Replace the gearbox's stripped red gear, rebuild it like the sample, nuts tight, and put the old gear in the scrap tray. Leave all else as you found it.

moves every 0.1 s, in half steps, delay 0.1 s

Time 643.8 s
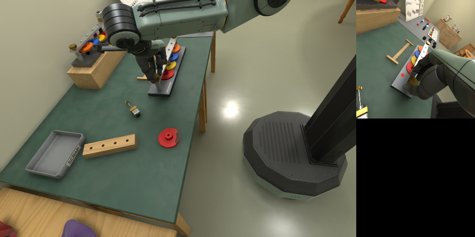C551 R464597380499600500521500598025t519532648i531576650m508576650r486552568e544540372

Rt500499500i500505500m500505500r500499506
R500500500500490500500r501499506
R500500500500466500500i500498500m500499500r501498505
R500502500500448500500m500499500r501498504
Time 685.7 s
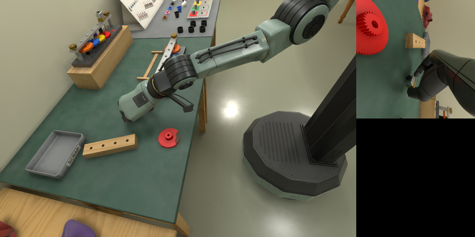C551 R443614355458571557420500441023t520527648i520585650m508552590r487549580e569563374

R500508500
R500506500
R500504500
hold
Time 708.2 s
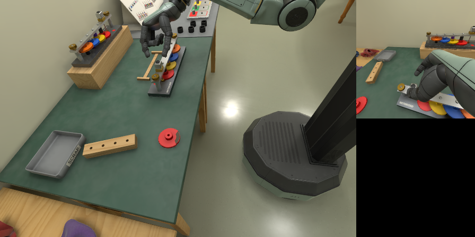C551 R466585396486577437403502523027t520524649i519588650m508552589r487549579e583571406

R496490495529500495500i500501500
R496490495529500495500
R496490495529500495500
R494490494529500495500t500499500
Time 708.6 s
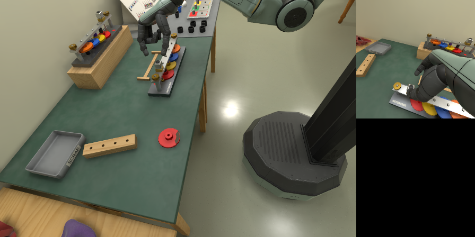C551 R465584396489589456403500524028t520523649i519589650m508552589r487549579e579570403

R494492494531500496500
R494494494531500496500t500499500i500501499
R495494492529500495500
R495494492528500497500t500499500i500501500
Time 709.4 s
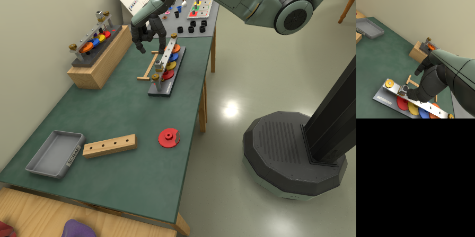C551 R464582396495600496403496523030t519522648i520591650m508552589r487549579e573567395

hold
R500498500502500501500
hold
R500500500
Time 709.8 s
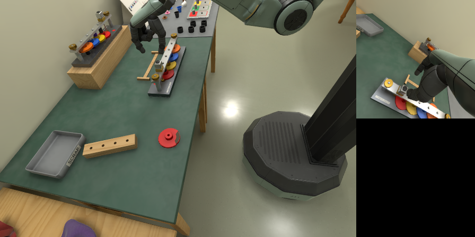C551 R463581396495600500403495523030t519522648i520591650m508552589r487549579e572567394

B500500501
B500500507
B500500518
B500500530
R501500496 B500500541
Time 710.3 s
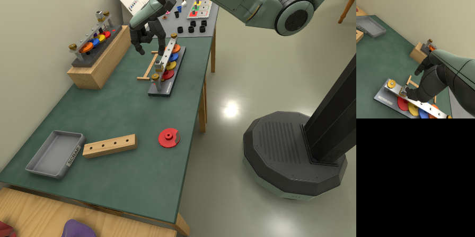C551 R463581392495600500402495521030t519522648i520591650m508552589r487549579e572567392

B500500550
B500500555
R501500498 B500500557
B500500557
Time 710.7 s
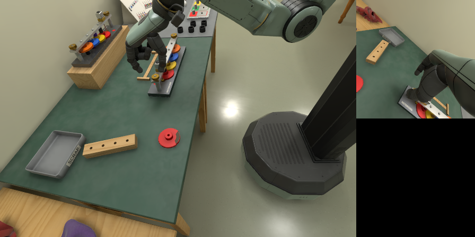C551 R465581365495600499400495506030t519522648i520591650m508552589r487549579e572567382

B500500553
B500500546
B500500538
B500500527
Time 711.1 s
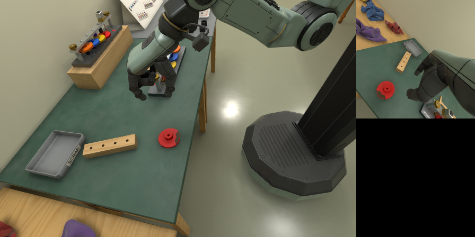C551 R472581336495600499401495490030t519522648i520591650m508552589r487549579e575567370

R498498503 B500500514
R497500505
hold
hold
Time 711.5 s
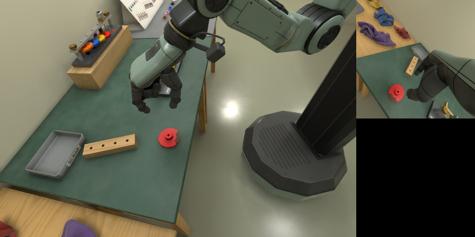C551 R475581328495600499401495485030t519522648i520591650m508552589r487549579e576567367

hold
hold
Rt500499500i500502500m500500501
Rt500491502i501510502m499501514
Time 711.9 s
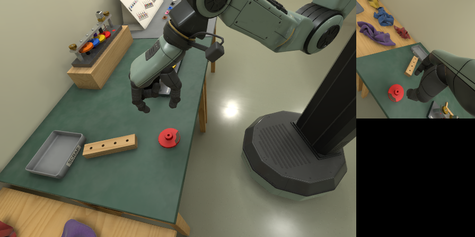C551 R474581328495600498401495485030t519522648i520591650m508552589r487549579e576567367

Rt500479502i504522502m498514539
Rt500471500i506528499m499549555
Rt500475497i508519498m499563544
Rt500485497i508513497m502555520
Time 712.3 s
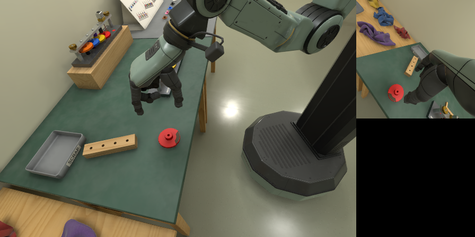C551 R474581328495600498401495485068t519502651i523612652m506567630r487549579e576567367

Rm502532503
hold
hold
R501500498
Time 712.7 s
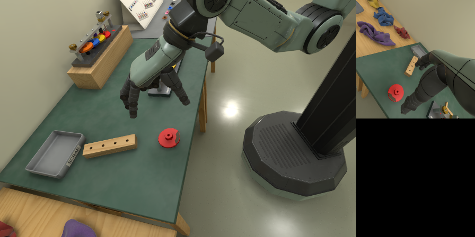C551 R474581328495600498401495485115t519487647i531625649m508624650r487549579e576567367

R500502500t500502501i500499501m500498500
R500506500m500498500
R500512500t500503501i500494501m500497500
R500518500t500505501m500495500
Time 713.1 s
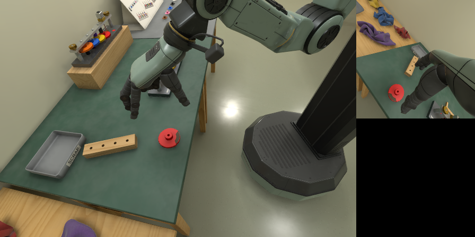C551 R474582328495600498401495485115t519489648i531623650m508624650r487549579e576567367

R500522500i500498500m500495500
R500526500t500505500i500502498m500495500
R501528498t500506500i500500498m500494500
R500528500t500509500i500498498m500491500
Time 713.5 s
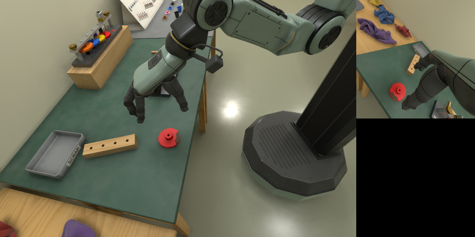C551 R474588328496600499401495485102t519495649i530614652m508618650r487549579e578568368

R499528502t500510500i500497498m500490500
R500530500t500510500i500495499m500489500
R500530500t500510500i500493500m500489500
R498530499t500510500i500490500m500490500
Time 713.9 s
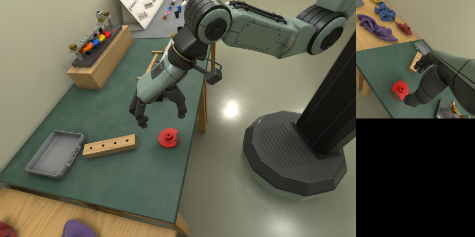C551 R474594328495600498401495485082t519507649i530610650m508605650r487549579e580569369

R498530499t500509500i500490500m500490500
R498526499t500509500i500490500m500495500
R500526500t500509500i500490500m500494500
R499526502t500509500i500490500m500495500
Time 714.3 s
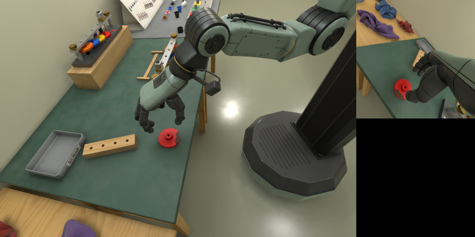C551 R474601327495600498401495485059t519518649i530597650m508595650r487549579e581570369

R499528502t500509500i500490500m500492500
R499528502t500503500i500494500m500495500
R500528500t500503500i500494500m500495500
R502526501t500503500i500496500m500495500
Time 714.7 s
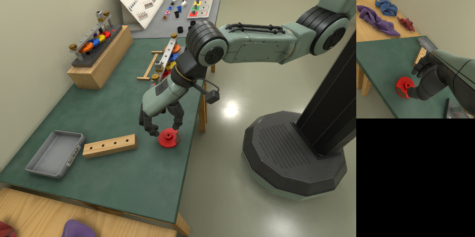C551 R474607328495600498401495485041t519527649i530586650m508587650r487549579e583570370

R500518500t500500499i500498500m500498500
R500512500t500507499i500496499m500497499r500500499
R500508500t500502500i500499500m500499500r500500501
Rt500504499i500496499m500498499r500499500
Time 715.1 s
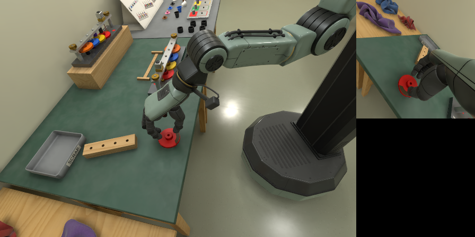C551 R474611328495600498401495485033t520531648i530582650m508583649r487549579e583571370

Rt501511497i500494498m500494498r500500497
Rt500499500i500501500m500499500r500500501
Rr500500501
R500500500t499496502i500502501m500501502
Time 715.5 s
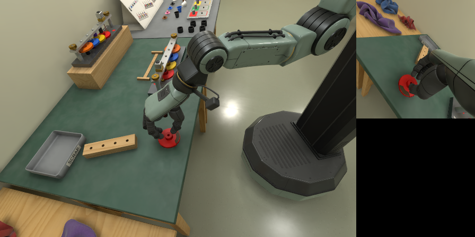C551 R474611328495600498401495485025t520535647i530579649m508580649r487548579e584571370

R501504498m500500501
R501508498t501509498i500495499m500496499r500501498
R501508498t500501500i501500500m500499500r500501500
R500506500i501500500m500499500r500500501
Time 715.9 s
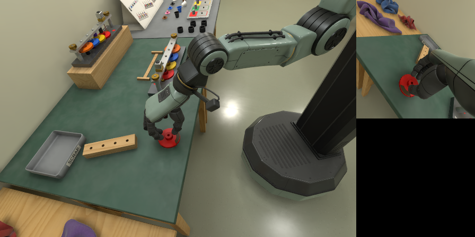C551 R474612328495600498401495485023t520537648i530578649m508579649r487549579e584571370

R500506500i500501501
R499506502t500498500
R501506503t500499500
R502504501
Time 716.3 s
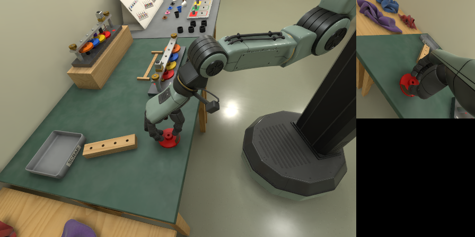C551 R474613328495600498401495485026t519534648i531579650m508579650r487548580e584571370

R501504498
hold
R500504500
hold
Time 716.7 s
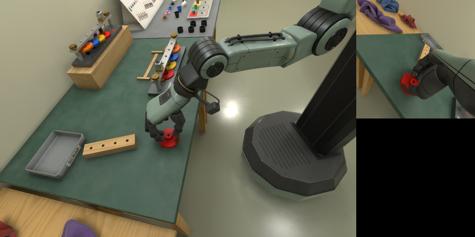C551 R474614327495600498401495485027t519533649i531579650m508579650r487548580e584571370

R501504503
hold
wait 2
Rt500503500i500495500m500497500
Rt500505500i500494500m500495500
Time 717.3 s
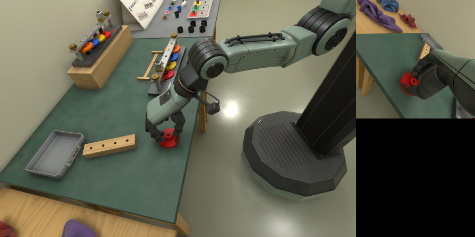C551 R474615328495600498401495485027t519533649i531579650m508579650r487548580e584571371

Ri500494500m500495500
Rt500504500i500493500m500495500
Rt500499500i500498499m500495500
Rm500498500
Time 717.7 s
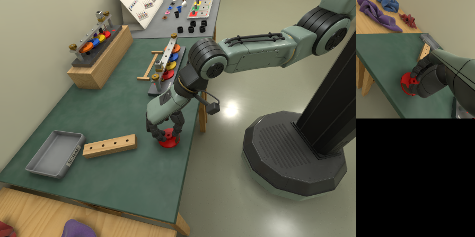C551 R474615328495600498401495485018t519537649i531573651m508574650r487548580e584571371

Rt501506499i499496499m500499499r500500499
Rt501511497i499495499m500499498r500500496
Rm500498499
Ri499494499m500497499r500500496
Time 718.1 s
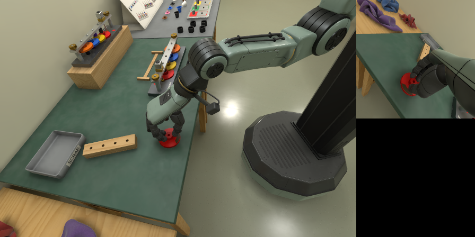C551 R474615328495600498401495485016t519537649i531572650m508573650r487548579e584571371

Ri499494498m500496499r500500497
Rt501509498r500500497
Rr500500497
Rr500501497
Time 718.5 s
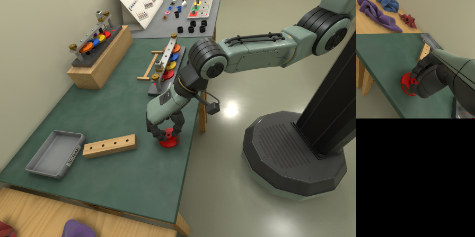C551 R474615328495600498401495485016t519537648i531571650m508572650r487548574e584571371

Rt502510498r500501497
R500498500t502511497r500501497
R500494500r500501497
R500490500i499494498
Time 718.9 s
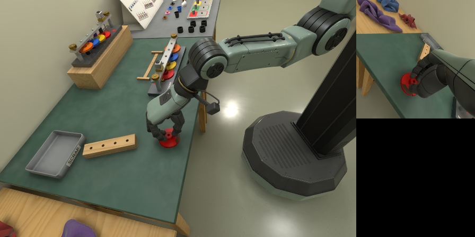C551 R474615328495600498401495485016t519537649i531572650m508572650r487550570e584571371

R500484500m500496498r500501498
R500478500i499493498r500502499
R498476499t501511497m500495498
R497476498
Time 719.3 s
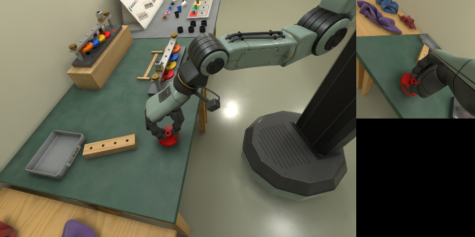C551 R474612328495600498401495485015t519538648i531572650m508572650r487551568e584571370

R495476497
R493476500
R490476501t502511497
R488478500
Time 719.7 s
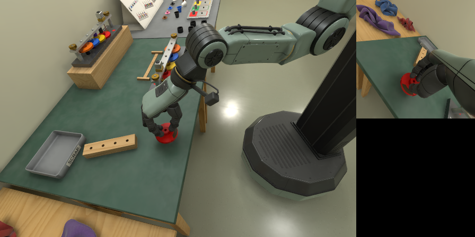C551 R473606328495600498401495485015t519538648i531572650m508572650r487552568e582570370

R488480500
R491484499
R496490499
R497496501
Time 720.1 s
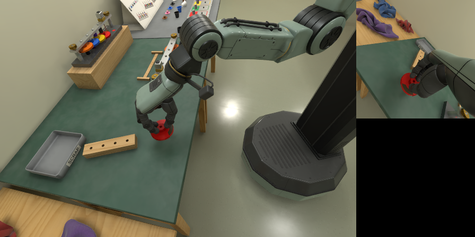C551 R470602327495600498401495485015t519538648i531572650m508572650r487552568e579569369

hold
hold
hold
B503500501
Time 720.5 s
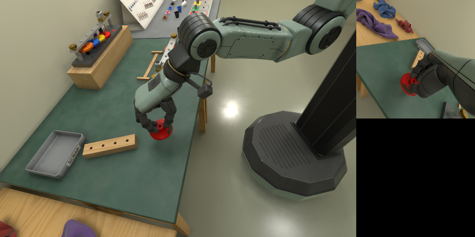C551 R470602327495600498401495485015t519538648i531572650m508572650r487552568e579569369

B510500501
B520500500
B531500499
R496504499501498498500 B540500500
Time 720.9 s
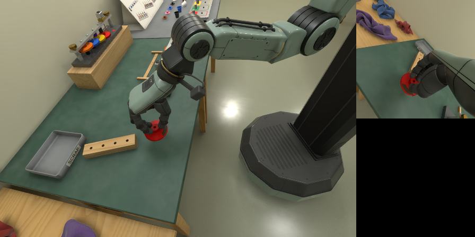C551 R465601326495600498401495485015t519538648i531572650m508572650r487552568e574569368

B547500500
B552500500
B555500500
B557500500
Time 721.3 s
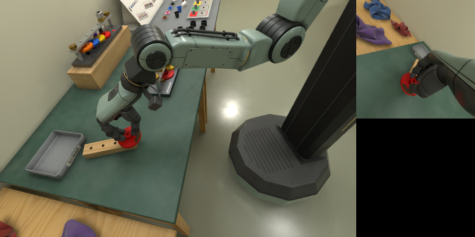C551 R443601322495600499401495484015t519538648i531572650m508572650r487552568e554569364

B556500499
B552500499
B546500500
B539500500
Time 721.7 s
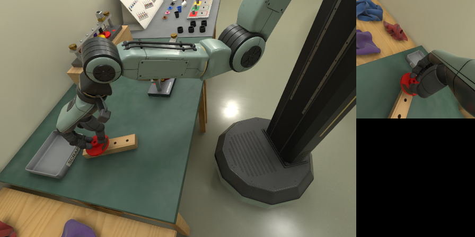C551 R419602318496600499401496484015t519538648i531572650m508572650r487552568e530568360

B531500500
B521500500
B510500500
hold
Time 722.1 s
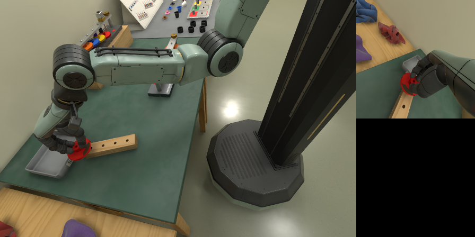C551 R407602316496600499401496484015t519538648i531572650m508572650r487552568e516568357

hold
hold
hold
hold
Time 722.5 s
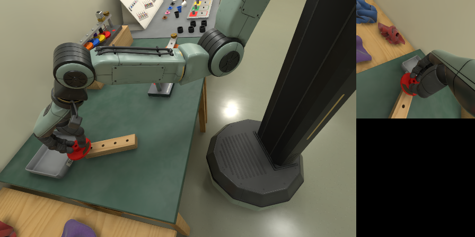C551 R407601316495600499401495484015t519538648i531572650m508572650r487552568e516568357

hold
hold
hold
hold
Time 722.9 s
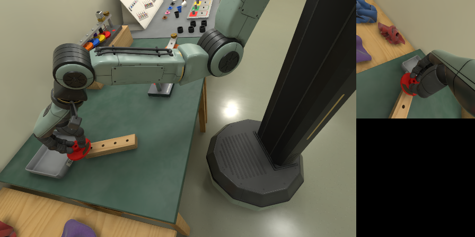C551 R407601316496600499401495484015t519538648i531572650m508572650r487552568e516569357

R494500501
R488500504
R479500503
R472502503
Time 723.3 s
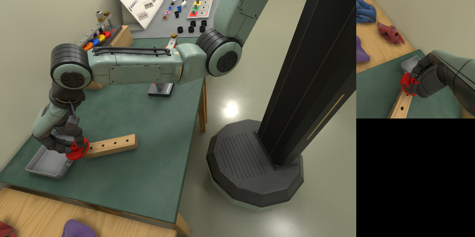C551 R405602316496600499401496484015t519538648i531572650m508572650r487552568e515568357

R466502504
R462500507
R462498507t503512497
R462498507
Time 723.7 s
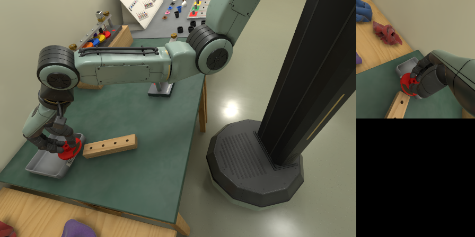C551 R398602318496600499401496484015t520538648i531572650m508572650r487552568e509565356

R462500507
R462500504
R462500504
R463502505
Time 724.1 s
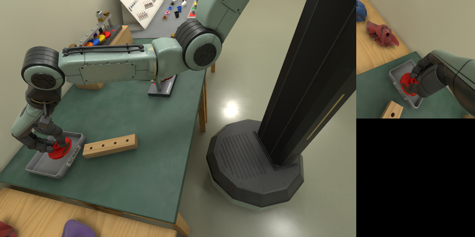C551 R389602319496600499401496484015t521538648i531572650m508572650r487552568e502560355

R468506505
R473512504
R480522501t500512497m499495498
R487528498
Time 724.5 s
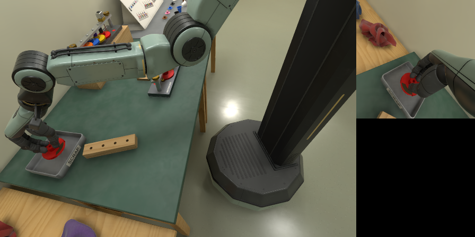C551 R382604320496600499401496484015t521538648i531572650m508572650r487552568e496555355

R493530500
R497528501
R499522502
R502514501
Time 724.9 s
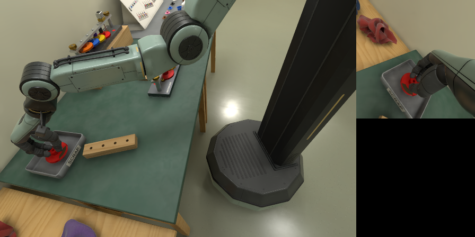C551 R380611320496600499401496484015t520538649i531572650m508572650r487552568e494554355

R502506501
R500502500
hold
hold
hold
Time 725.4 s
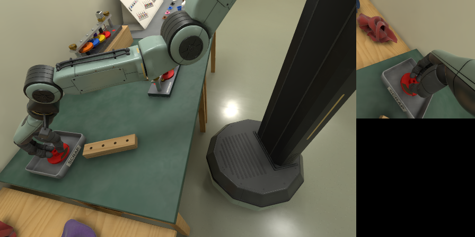C551 R380612320496600499401495484015t520538649i531572650m508572650r487552568e495554355

R502502501
R501504503
R499504502
R500504500
R500504500
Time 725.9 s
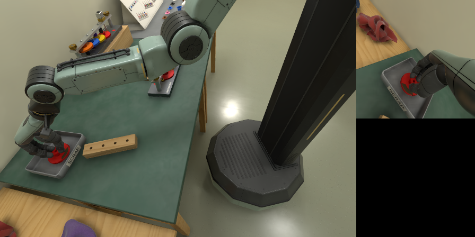C551 R380613320496600499401495484015t520538649i531572650m508572650r487552568e495554355

R500504500
R500504500
R500506500
R500506500
